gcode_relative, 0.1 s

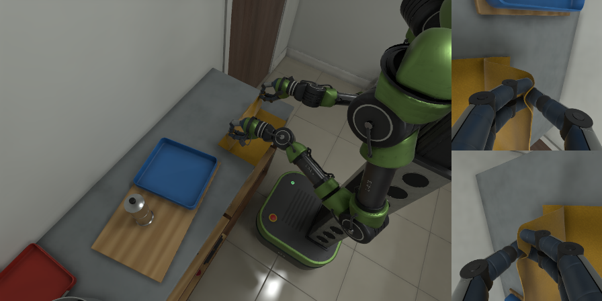R 463 -102 124, 67 -1 -74, -74 0 -67, 0, tips 0 -6 145, 12 1 146, -12 3 147. L 466 149 123, 67 0 -74, 74 0 67, 0, tips 0 6 145, 12 -2 147, -12 -2 147. Base. Camera 184 694 978, 26 -45 -85, -84 -55 4

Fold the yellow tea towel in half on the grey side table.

T1 G91 G1 X-6.9 Y0.6 Z-6.2 A0.0 B0.0 C0.0 S0.1
T2 G91 G1 X-6.3 Y0.0 Z-5.9
